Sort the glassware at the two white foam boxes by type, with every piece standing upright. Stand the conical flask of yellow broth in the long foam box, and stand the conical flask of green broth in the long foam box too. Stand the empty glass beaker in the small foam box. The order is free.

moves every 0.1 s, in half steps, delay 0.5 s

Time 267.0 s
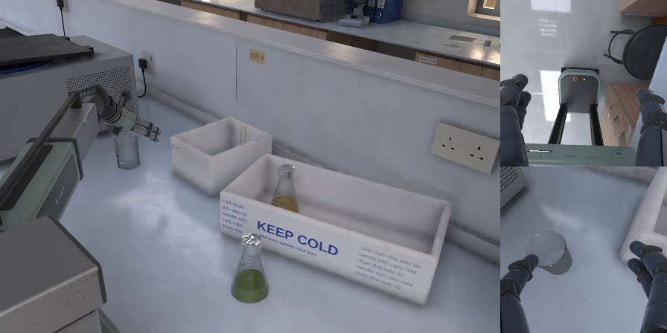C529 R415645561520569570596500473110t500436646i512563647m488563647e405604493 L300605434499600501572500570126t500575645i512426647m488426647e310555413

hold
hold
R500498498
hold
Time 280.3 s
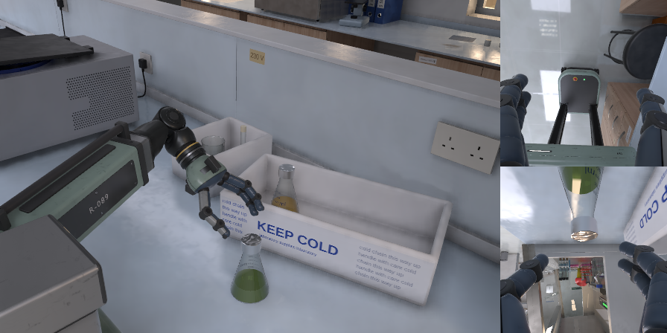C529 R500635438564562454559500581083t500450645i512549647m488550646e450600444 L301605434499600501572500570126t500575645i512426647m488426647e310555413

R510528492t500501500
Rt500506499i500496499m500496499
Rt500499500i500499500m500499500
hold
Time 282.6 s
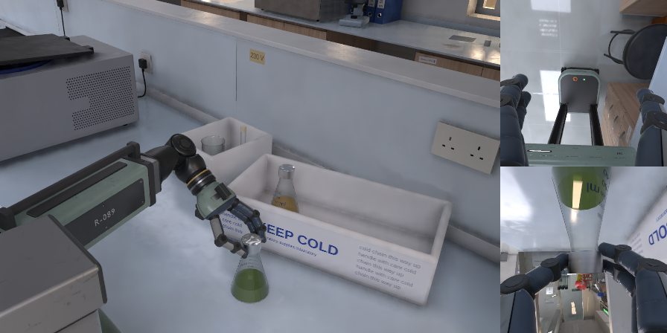C529 R505649435564562454559500581033t500475645i512525647m488526646e454610441 L301605434499600501572500570126t500575645i512426647m488426647e310555413

R498450498
hold
R500484500
hold
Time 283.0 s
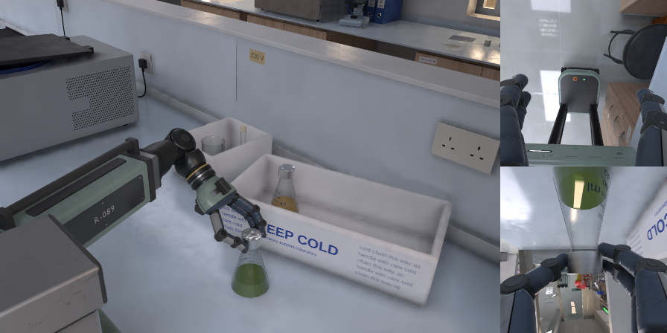C529 R505642435564562454559500581033t500475645i512525647m488525646e454605441 L301605434499600501572500570126t500575645i512426647m488426647e310555413

hold
hold
R498482500500498500500
R498464500500494500500
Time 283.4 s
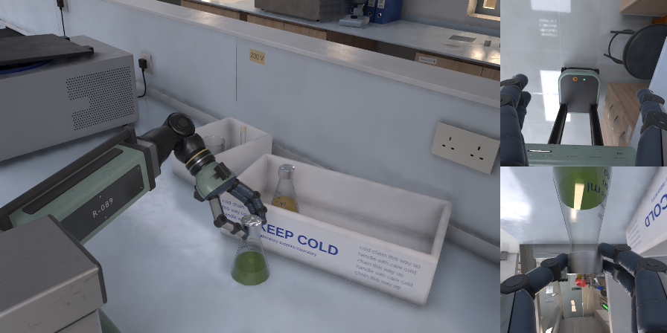C529 R505636435564562454559500581033t500475645i512525647m488525646e454601441 L301605434499600501572500570126t500575645i512426647m488426647e310555413

R502438504500490500500
R510418510500486500500
R529404523500480500500
R547400539500476498500
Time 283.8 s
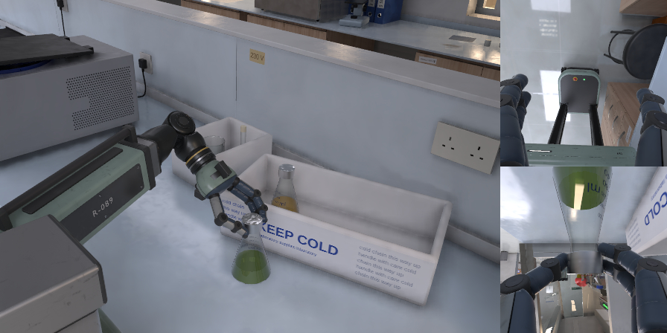C529 R505636435564562454559500581033t500475645i512525647m488525646e454600441 L301605434499600501572500570126t500575645i512426647m488426647e310555413

R566410556500470498500
R580424570500466498500
R590444579500462498500
R596458583500460498500
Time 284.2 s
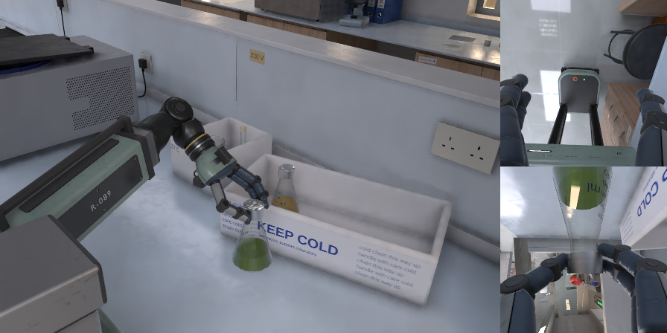C529 R508622437567562460551500586033t500475645i512525647m488525646e454591440 L301605434499600501572500570126t500575645i512426647m488426647e310555413

R601470585500458498500
R603478587500456498500
R603486587500456498500
R601492587500456500500
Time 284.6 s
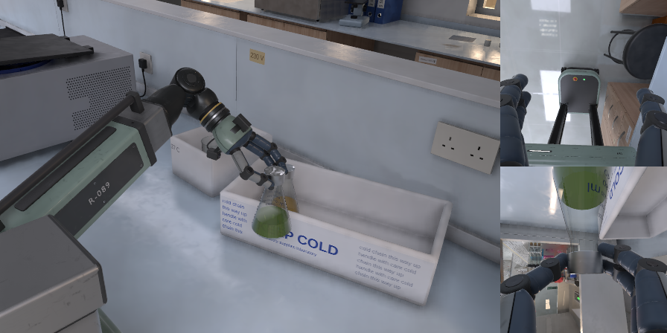C529 R519612447573562471536500593033t500475645i512525647m488525646e462581445 L301605434499600501572500570126t500575645i512426647m488426647e310555413

R601504587502460500500
R599518585502460500500
R592542579502464498500
R582566570502466498500
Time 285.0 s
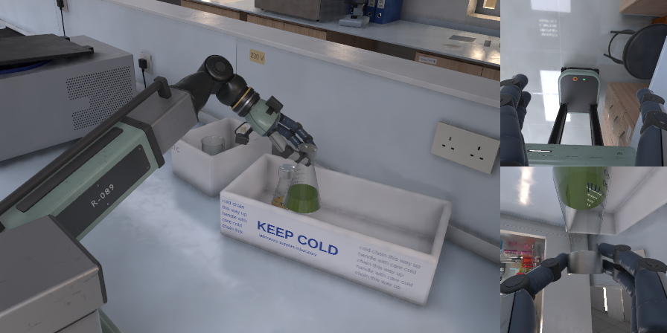C529 R537608462578562489513500599033t500475645i512525647m488525646e475577450 L301605434499600501572500570126t500575645i512426647m488426647e310555413

R562594552502472498500
R539614533500476500500
R518620515500484500500
R504616506
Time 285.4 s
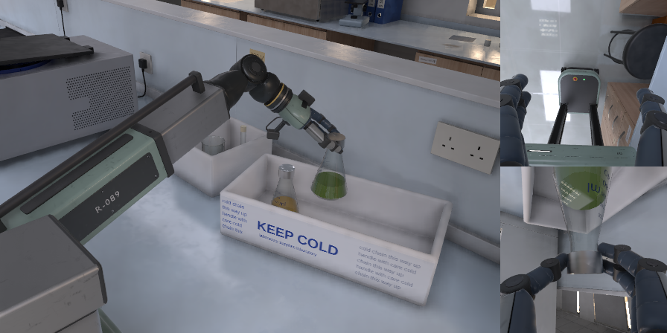C529 R554610477578562507491500600033t500475645i512525647m488525646e490578454 L301605434499600501572500570126t500575645i512426647m488426647e310555413

R498596500
R496578498
R496552498
R496534498
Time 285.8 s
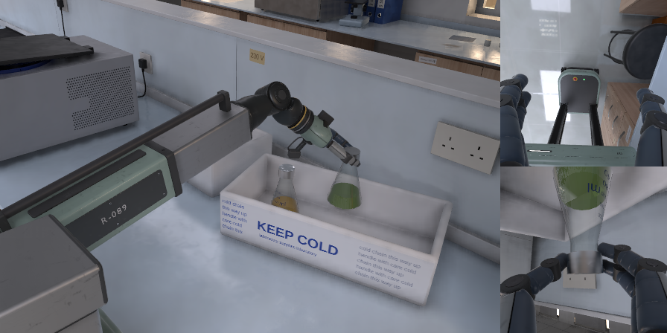C529 R563627485577562518477500597033t500475645i512525647m488525646e498593456 L301605434499600501572500570126t500575645i512426647m488426647e310555413

hold
hold
R498498500
hold
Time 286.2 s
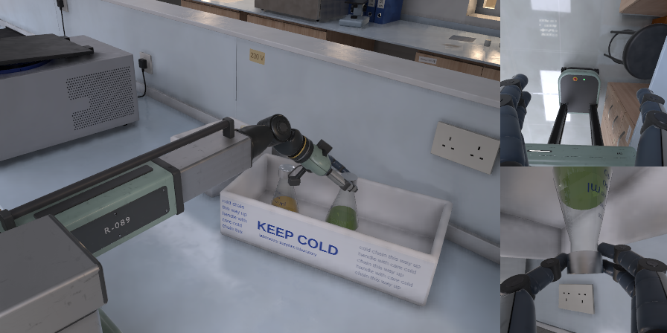C529 R563642485577561519476500597033t500475645i512525647m488525646e498605455 L301605434499600501572500570126t500575645i512426647m488426647e310555413

hold
Rt500511497i500491498m500491498
R498494498t500499500i500499500m500499500
Rt500498500i500502500m500502500
R498490498t500496500i500504500m500504500
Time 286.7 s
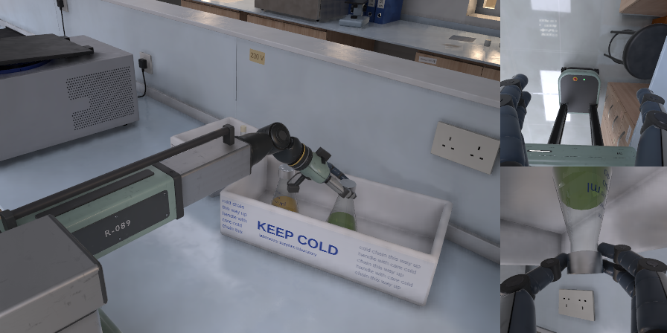C529 R563644485576562519476500597034t500475645i512525647m488526647e498607455 L301605434499600501572500570126t500575645i512426647m488426647e310555413

R494484498t500491500i500511500m500510500
R490472498t500478500i500525499m500522500
R484452496t500477500i500532498m500523500
R482430495i500519499
R486404494i500505500
R492388496
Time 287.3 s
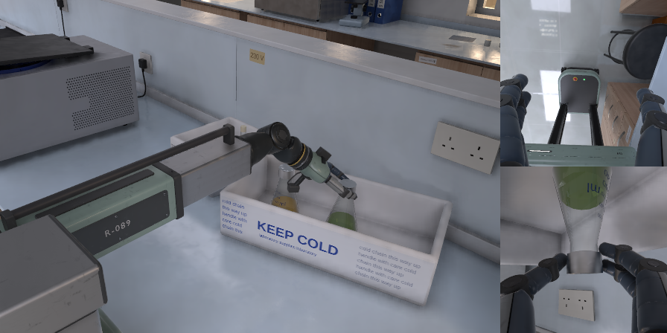C529 R563644485576562519476500597041t500471645i512528647m488529647e498606455 L301605434499600501572500570126t500575645i512426647m488426647e310555413

R500386500
R508394502
R514414504i500499500
R514436504
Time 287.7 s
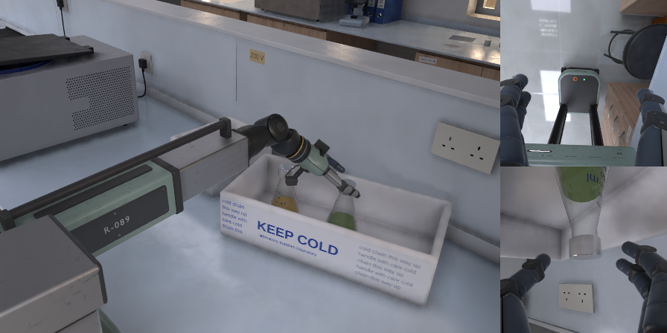C529 R560636484576562519476500597089t500448646i512556646m488552647e496598454 L301605434499600501572500570126t500575645i512426647m488426647e310555413

R510460502
hold
hold
hold
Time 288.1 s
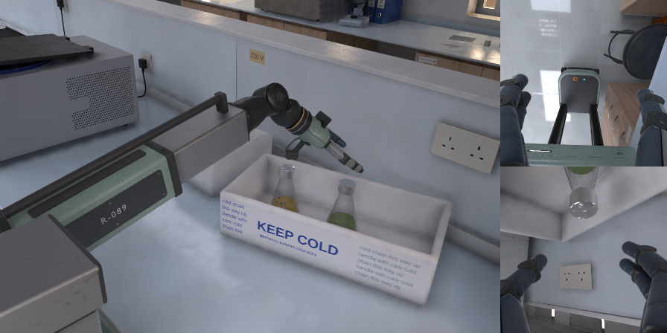C529 R561618484576562519476500597090t500446645i512554647m488553647e497584455 L301605434499600501572500570126t500575645i512426647m488426647e310555413

hold
hold
hold
hold
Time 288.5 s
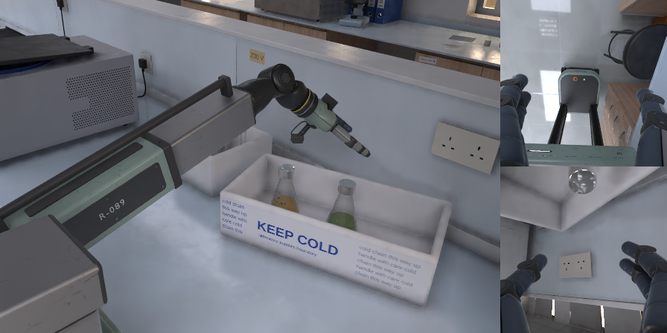C529 R563612485576562519476500597090t500446645i512553647m488553647e499580455 L301605434499600501572500570126t500575645i512426647m488426647e310555413

hold
hold
hold
hold
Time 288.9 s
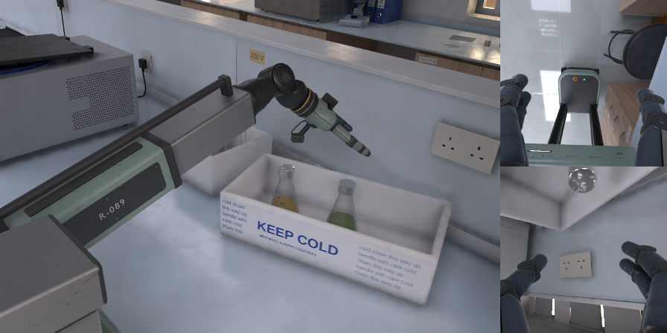C529 R563612485576562519476500597090t500446645i512553647m488553647e499580455 L301605434499600501572500570126t500575645i512426647m488426647e310555413

hold
hold
hold
hold
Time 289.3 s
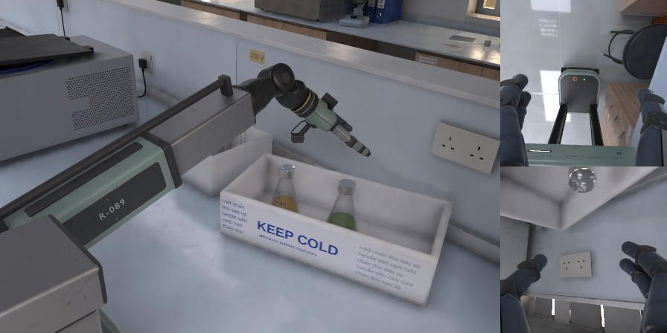C529 R563612485576562519476500597090t500446645i512553647m488553647e499580455 L301605434499600501572500570126t500575645i512426647m488426647e310555413

done
